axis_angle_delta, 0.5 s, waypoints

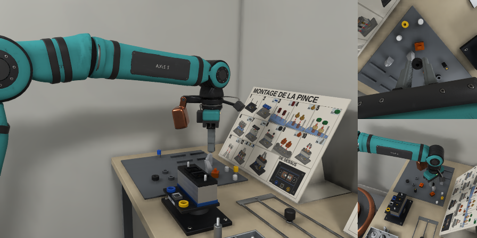R 770 38 102, 1 1 -100, -66 -75 -1, 22. Camera 221 -653 364, 52 83 -19, 85 -53 -1

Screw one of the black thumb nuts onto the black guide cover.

position: -10.8 -7.4 3.9; rotation: -0.01 0.00 1.00 14.8; gripper: 0.0
